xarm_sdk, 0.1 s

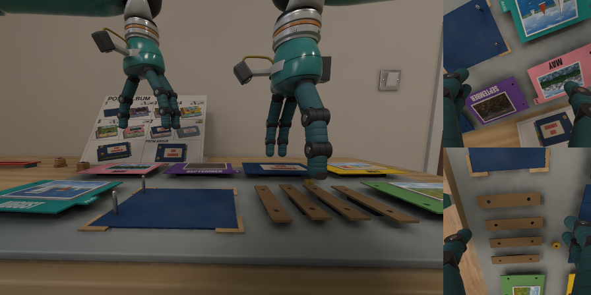R 418 -94 84, 0 0 -100, 100 -2 0, 122, tips 0 -70 145, 12 69 147, -12 69 147. L 505 162 138, -1 1 -100, 44 90 1, 126, tips 0 72 145, 12 -70 147, -12 -70 147. Base. Head 1 6. Camera 187 2 117, 99 2 -10, 2 -100 0
right.set_servo_cartesian([418.2, -93.7, 84.4, 179.9, 0.1, 89.0])
right.set_gripper_position(821)
right.move_thumb(0.0, -70.1, 145.5)
right.move_index(11.5, 68.9, 146.7)
right.move_middle(-11.5, 68.9, 146.7)
left.set_servo_cartesian([504.7, 162.2, 137.5, 179.6, -1.0, 153.8])
left.set_gripper_position(847)
left.move_thumb(0.0, 72.3, 145.4)
left.move_index(11.5, -70.5, 147.0)
left.move_middle(-11.5, -70.5, 147.0)
base.move(0.0, 0.0, 0.0)
head.move(1.2, 5.8)

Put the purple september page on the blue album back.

right.move_thumb(0.0, -70.0, 145.5)
right.move_index(11.5, 68.9, 146.8)
right.move_middle(-11.5, 68.9, 146.8)
left.set_servo_cartesian([506.6, 153.3, 133.6, 179.6, -1.0, 144.3])
left.set_gripper_position(849)
left.move_thumb(0.0, 72.1, 145.9)
left.move_index(11.5, -70.7, 146.9)
left.move_middle(-11.5, -70.7, 146.9)
base.move(0.0, -0.2, 0.0)
head.move(1.3, 5.8)
